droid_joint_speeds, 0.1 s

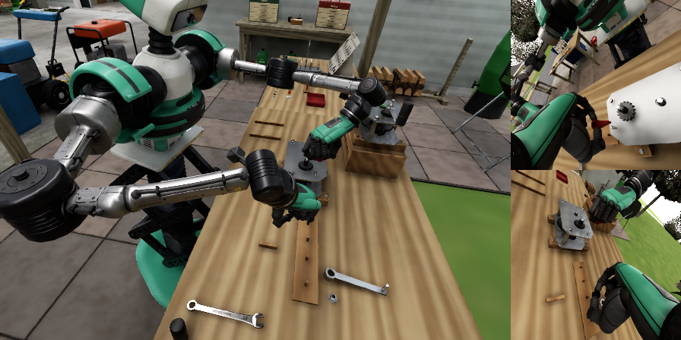R joints 87 69 -75 101 107 -64 -32, 504 -240 1003, 0 0 -100, 50 87 0, 4, tips 18 33 107, 18 58 108, 7 45 62, -11 43 56, -22 42 51. L joints 94 7 -73 45 115 -104 -108, 532 -14 1025, 9 -16 -98, 86 50 0, 6, tips 18 -32 107, 19 -60 108, 6 -45 63, -10 -43 56, -22 -42 51. Torso joints 256. Base. Camera 547 -632 1447, -24 74 -62, 94 35 5

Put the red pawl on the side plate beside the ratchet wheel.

[0.00, 0.00, 0.00, 0.01, -0.01, 0.00, 0.01, 0.99, 0.000, 0.000, 0.000, 0.000, 0.000, 0.000, 0.000, 0.000, 0.000, 0.000, 0.000, 0.000, 0.000, 0.000, 0.000, -0.01, 0.02, 0.00, 0.03, -0.01, 0.04, 0.10, 1.00, 0.000, 0.000, 0.000, 0.000, 0.000, 0.000, 0.000, 0.000, 0.000, 0.000, 0.000, 0.000, 0.000, 0.000, 0.000, 0.000, 0.000, 0.000, 0.00]
